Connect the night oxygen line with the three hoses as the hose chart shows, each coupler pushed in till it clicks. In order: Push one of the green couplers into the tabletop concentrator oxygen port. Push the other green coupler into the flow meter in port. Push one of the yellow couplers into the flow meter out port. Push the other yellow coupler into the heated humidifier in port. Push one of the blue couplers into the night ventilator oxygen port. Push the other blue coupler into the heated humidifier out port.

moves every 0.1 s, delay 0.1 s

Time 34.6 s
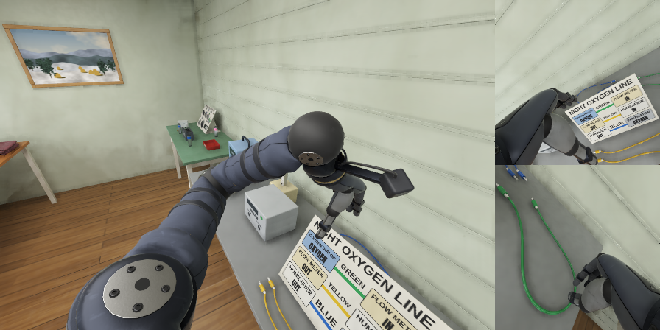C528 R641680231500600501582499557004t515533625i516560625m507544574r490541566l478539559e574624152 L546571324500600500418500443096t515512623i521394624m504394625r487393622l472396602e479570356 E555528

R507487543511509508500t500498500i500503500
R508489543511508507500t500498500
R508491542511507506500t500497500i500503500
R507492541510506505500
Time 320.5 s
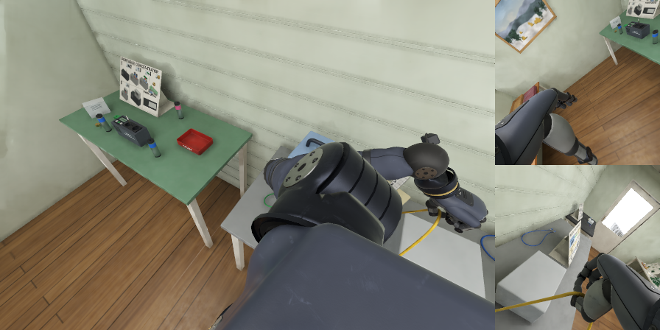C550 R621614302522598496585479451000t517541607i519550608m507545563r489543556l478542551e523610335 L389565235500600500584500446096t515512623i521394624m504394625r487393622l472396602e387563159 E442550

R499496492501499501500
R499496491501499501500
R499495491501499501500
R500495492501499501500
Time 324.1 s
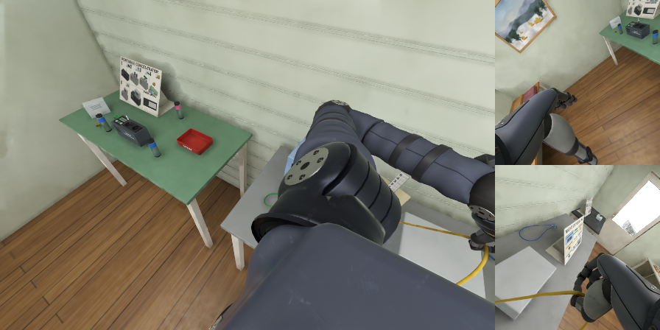C550 R624608281512599502590490458000t517541607i519550608m507545563r489543556l478542551e554575353 L389565235500600500584500446096t515512623i521394624m504394625r487393622l472396602e387563159 E442550

R501496494e509488500
R501496494
R501496494
R501496494500499500500
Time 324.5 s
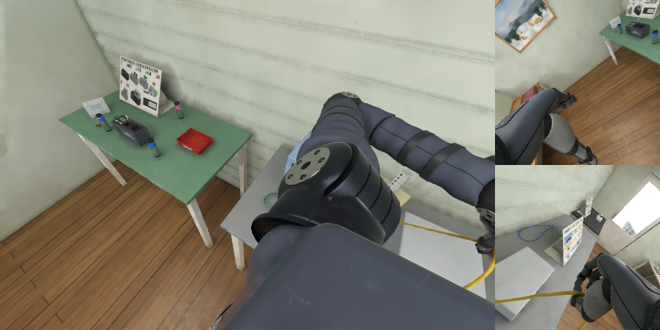C550 R625606278513599502590489459000t517541607i519550608m507545563r489543556l478542551e558570353 L389565235500600500584500446096t515512623i521394624m504394625r487393622l472396602e386562160 E442550

R501496495e509485499
R502496495
R501496495501499501500
R501496494
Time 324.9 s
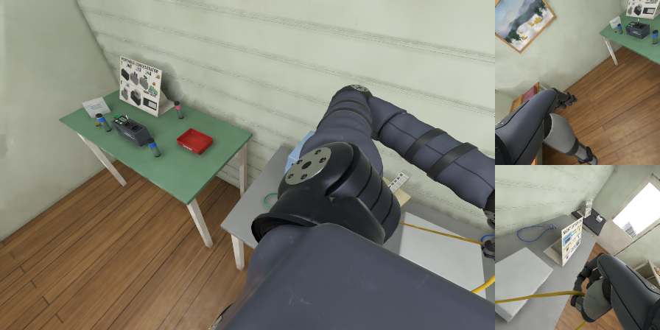C550 R626605276513599502591489459000t517541607i519550608m507545563r489543556l478542551e561566352 L389565235500600500584500446096t515512623i521394624m504394625r487393622l472396602e387563159 E442550

R502496494500499500500
R501496495
R501496495e507487498
R501496495
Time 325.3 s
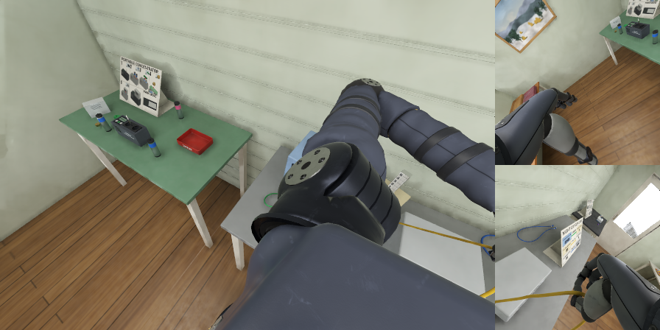C550 R626604274512599502591490461000t517541607i519550608m507545563r489543556l478542551e565562351 L389565235500600500584500446096t515512623i521394624m504394625r487393622l472396602e387563159 E442550

R502496494500499500500
R502496494
R502496495
R501496495501499500500
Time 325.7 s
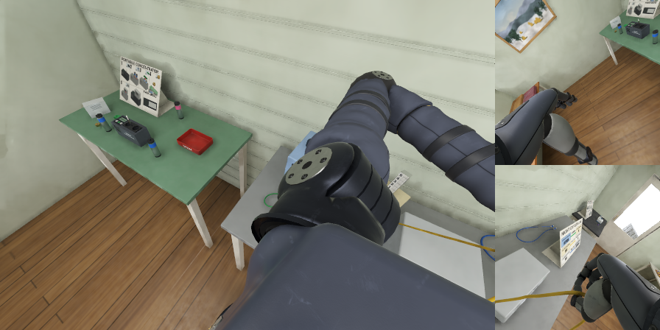C550 R627603272512599502592490461000t517541607i519550608m507545563r489543556l478542551e568557350 L389565235500600500584500446096t515512623i521394624m504394625r487393622l472396602e387563159 E442550

hold
R500498498
hold
hold
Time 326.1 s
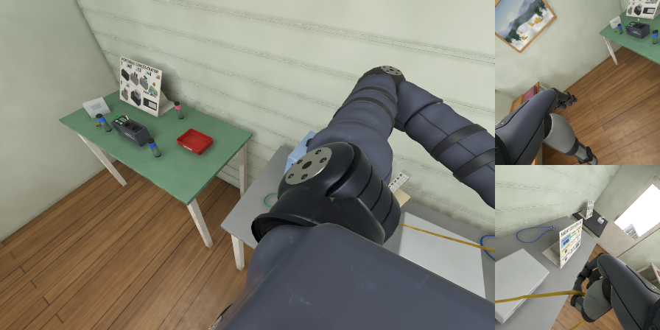C550 R628602271512599503592490462000t517541607i519550608m507545563r489543556l478542551e570554349 L389565235500600500584500446096t515512623i521394624m504394625r487393622l472396602e387563159 E442550

hold
hold
hold
hold
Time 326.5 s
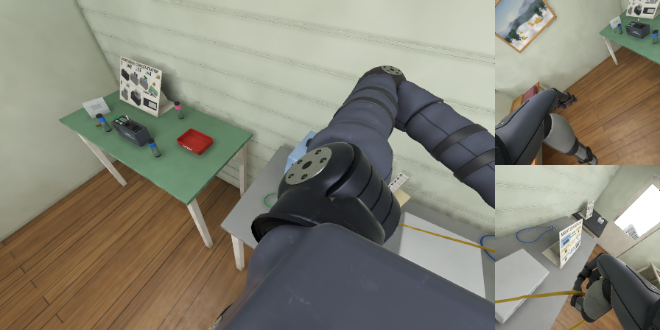C550 R628602271512599503592490462000t517541607i519550608m507545563r489543556l478542551e570554349 L389565235500600500584500446096t515512623i521394624m504394625r487393622l472396602e387563159 E442550

hold
hold
hold
hold
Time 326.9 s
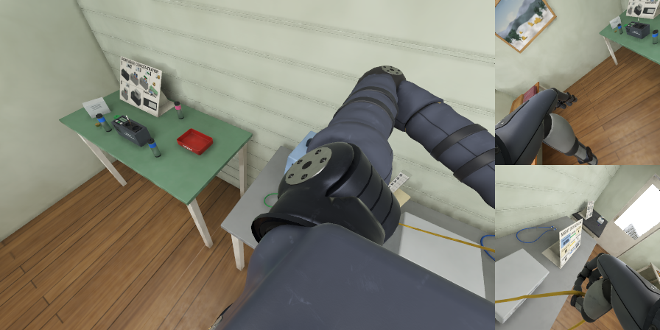C550 R628602271512599503592490462000t517541607i519550608m507545563r489543556l478542551e570554349 L389565235500600500584500446096t515512623i521394624m504394625r487393622l472396602e387563159 E442550

hold
hold
hold
hold
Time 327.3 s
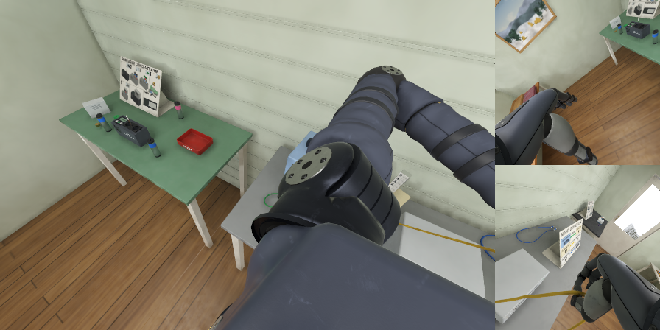C550 R628602271512599503592490462000t517541607i519550608m507545563r489543556l478542551e570554349 L389565235500600500584500446096t515512623i521394624m504394625r487393622l472396602e387563159 E442550

hold
hold
hold
hold
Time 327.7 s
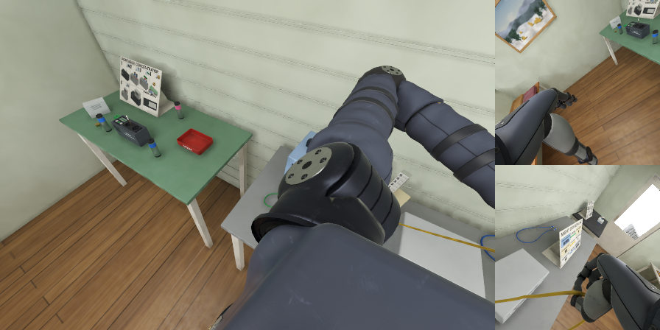C550 R628602271512599503592490462000t517541607i519550608m507545563r489543556l478542551e570554349 L389565235500600500584500446096t515512623i521394624m504394625r487393622l472396602e387563159 E442550

hold
hold
hold
hold
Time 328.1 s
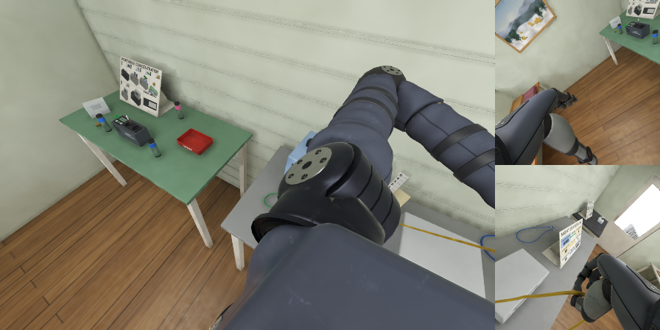C550 R628602271512599503592490462000t517541607i519550608m507545563r489543556l478542551e570554349 L389565235500600500584500446096t515512623i521394624m504394625r487393622l472396602e387563159 E442550

hold
hold
hold
hold
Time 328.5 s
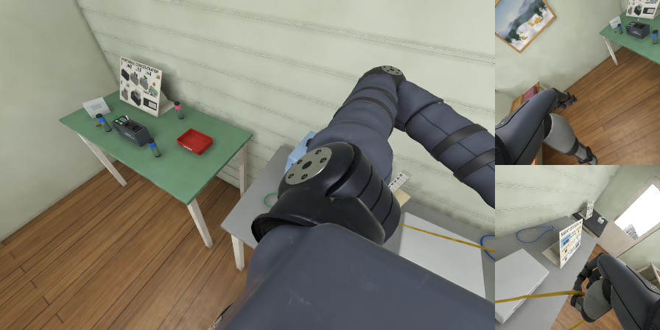C550 R628602271512599503592490462000t517541607i519550608m507545563r489543556l478542551e570554349 L389565235500600500584500446096t515512623i521394624m504394625r487393622l472396602e387563159 E442550

hold
hold
hold
hold
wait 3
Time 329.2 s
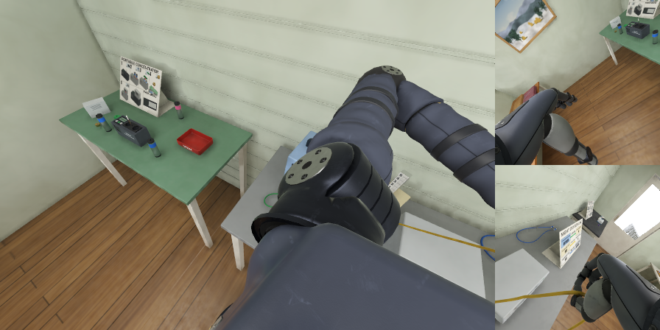C550 R628602271512599503592490462000t517541607i519550608m507545563r489543556l478542551e570554349 L389565235500600500584500446096t515512623i521394624m504394625r487393622l472396602e387563159 E442550

hold
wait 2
R500497500
R501495500500501500500
R502494500
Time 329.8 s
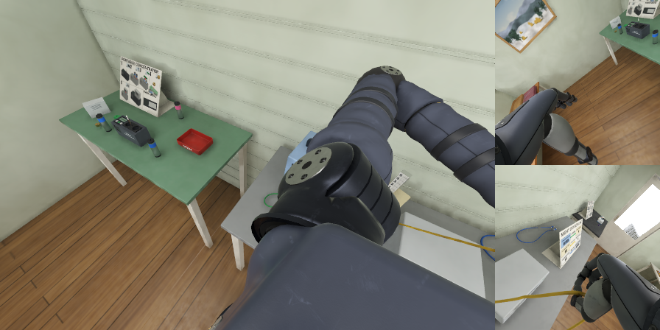C550 R628602271512599503592490462000t517541607i519550608m507545563r489543556l478542551e570554349 L389565235500600500584500446096t515512623i521394624m504394625r487393622l472396602e387563159 E442550

R502493500
R502493500500501500500
R502493500
R501493500e499499501
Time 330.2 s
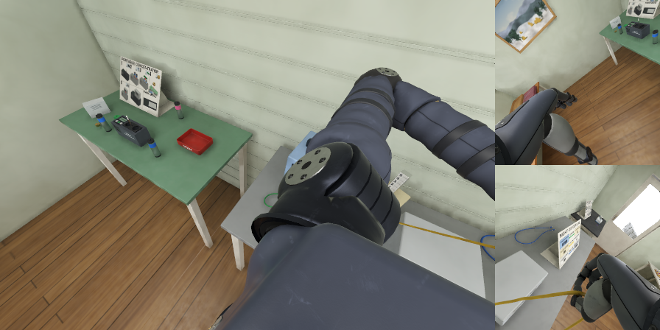C550 R629599271512599502591490460000t517541607i519550608m507545563r489543556l478542551e569555349 L389565235500600500584500446096t515512623i521394624m504394625r487393622l472396602e387563159 E442550

R501493501500500499500
R501494501500501499500
R501494500e500498501
R501493500
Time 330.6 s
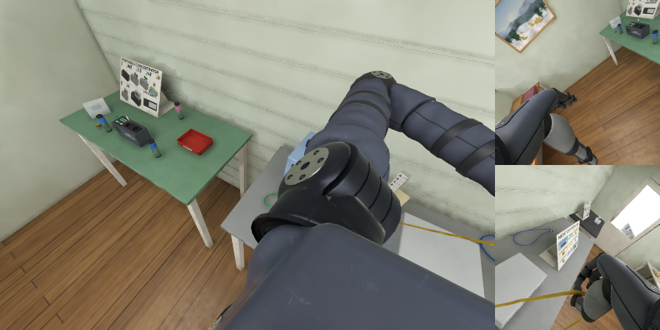C550 R629597272513599502591488460000t517541607i519550608m507545563r489543556l478542551e568557350 L389566235500600500584500446096t515512623i521394624m504394625r487393622l472396602e387563159 E442550

R501494500500501500500
R502493501
R501493501
R501494501
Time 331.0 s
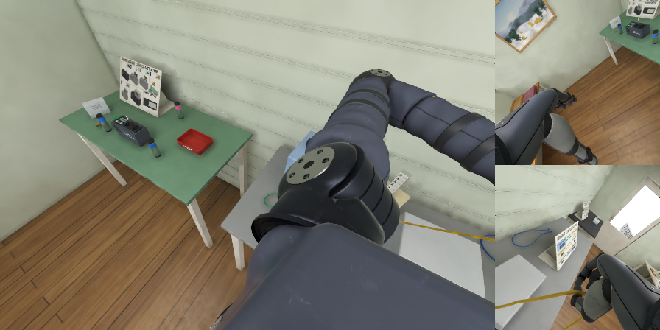C550 R630594273514599501590488459000t517541607i519550608m507545563r489543556l478542551e568556350 L389565235500600500584500446096t515512623i521394624m504394625r487393622l472396602e387563159 E442550

R501494501500501500500
R501494501e498498502
R501494501
R500494501500501500500
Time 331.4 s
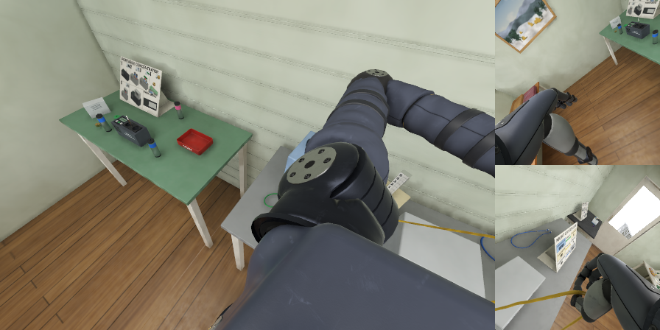C550 R631593273514599501590488458000t517541607i519550608m507545563r489543556l478542551e567557350 L389565235500600500584500446096t515512623i521394624m504394625r487393622l472396602e387563159 E442550

R500493500
R501494501
R501494502
R501494502500501499500
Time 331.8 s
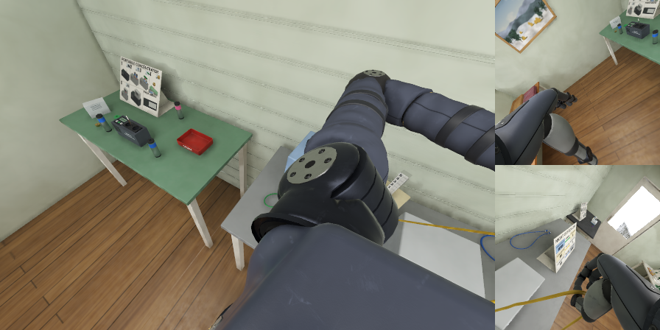C550 R631590274514599500589487457000t517541607i519550608m507545563r489543556l478542551e566557351 L389566235500600500584500446096t515512623i521394624m504394625r487393622l472396602e387563159 E442550

R501494502
R501494502
R501494502500501500500e499497501
R501494502
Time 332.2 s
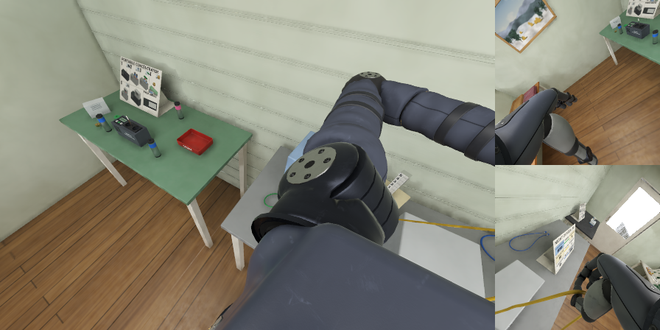C550 R632588275515599500589486456000t517541607i519550608m507545563r489543556l478542551e565558351 L389566235500600500584500446096t515512623i521394624m504394625r487393622l472396602e387563159 E442550

R500494502
R501493502
R501494502500501500500
R501494502
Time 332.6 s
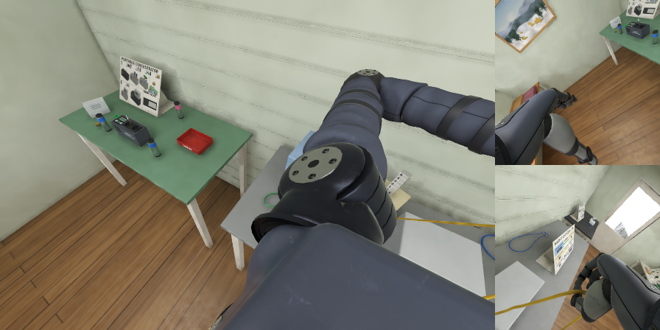C550 R632586277515599499588486455000t517541607i519550608m507545563r489543556l478542551e564557352 L389565235500600500584500446096t515512623i521394624m504394625r487393622l472396602e387562159 E442550

R500494502
R500495502
R500495502501501501500
R500494502
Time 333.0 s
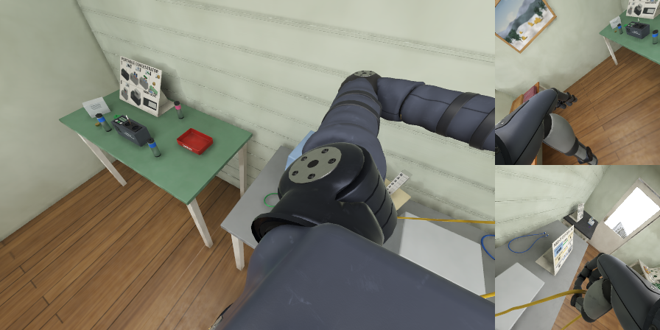C550 R633583278515599499588486454000t517541607i519550608m507545563r489543556l478542551e563558352 L389565235500600500584500446096t515512623i521394624m504394625r487393622l472396602e387562159 E442550

R500494502
R500495503500501500500
R500495503
R500494503
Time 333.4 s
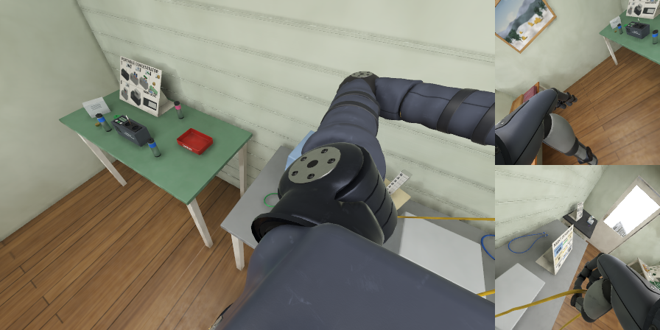C550 R633582280514599499587487453000t517541607i519550608m507545563r489543556l478542551e563559352 L389565235500600500584500446096t515512623i521394624m504394625r487393622l472396602e386563159 E442550

R500494502
R500495502
R499495503500501500500
R499495503
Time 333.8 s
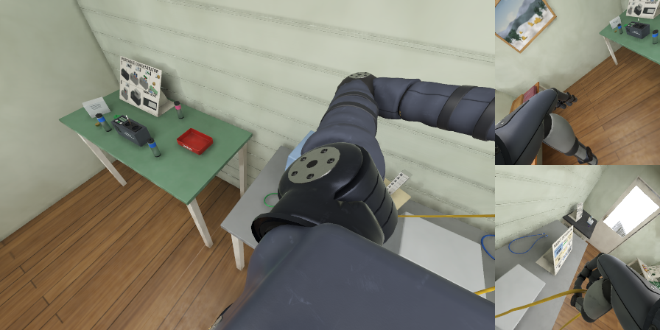C550 R633580281514599499587487453000t517541607i519550608m507545563r489543556l478542551e562559353 L389565235500600500584500446096t515512623i521394624m504394625r487393622l472396602e387562159 E442550

R499495503
R499494503501501500500
R500494503
R500495503
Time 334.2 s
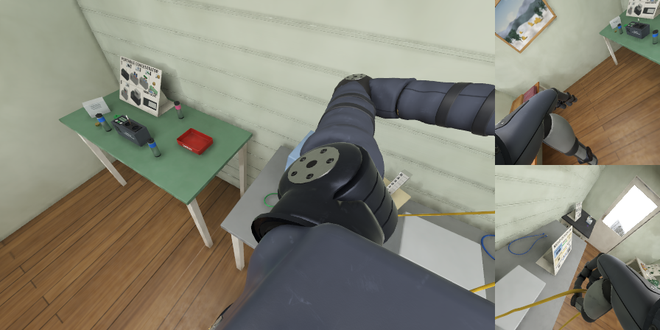C550 R633578283515599499586487451000t517541607i519550608m507545563r489543556l478542551e561560353 L389565235500600500584500446096t515512623i521394624m504394625r487393622l472396602e387562159 E442550

R499495504500500501500
R499495504500501501500
R499495504
R500494503
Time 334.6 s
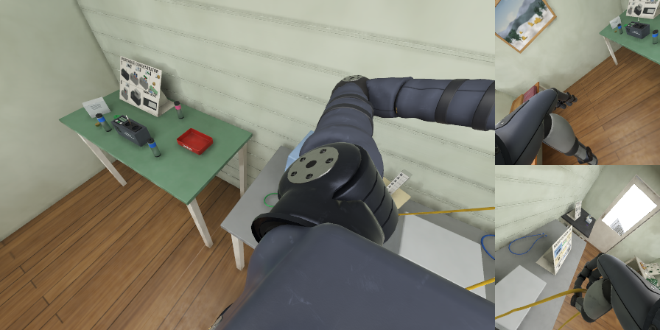C550 R633576284514599498586487451000t517541607i519550608m507545563r489543556l478542551e560561353 L389565235500600500584500446096t515512623i521394624m504394625r487393622l472396602e387563159 E442550

R500494503
R499495503
R499496503500501500500
R499495503
